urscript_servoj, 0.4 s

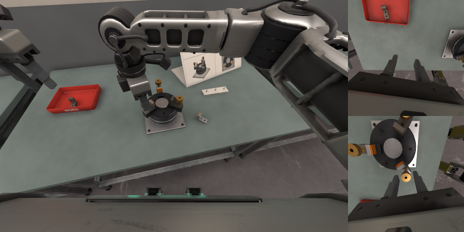R joints 93 -4 -90 84 -87 90 -28, 376 103 996, 0 -1 -100, -90 -43 1, 38. L joints 95 77 -75 111 -82 108 -146, 369 369 1083, 0 0 -100, -1 -100 0, 45. Torso joints 433. Base. Head 0 55. Camera 112 0 1295, 57 0 -82, 0 -100 0
servoj([1.6269, -0.0658, -1.5723, 1.4625, -1.5098, 1.5770, -0.4891]) # right
rq_move(167) # right
servoj([1.6652, 1.3521, -1.3162, 1.9322, -1.4265, 1.8840, -2.5447]) # left
rq_move(152) # left
set_torso([0.433])
set_base([0.000, 0.000, 0.0000])
set_head([0.0007, 0.9614])

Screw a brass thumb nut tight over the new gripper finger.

rq_move(186) # right
set_base([0.000, 0.000, 0.0001])
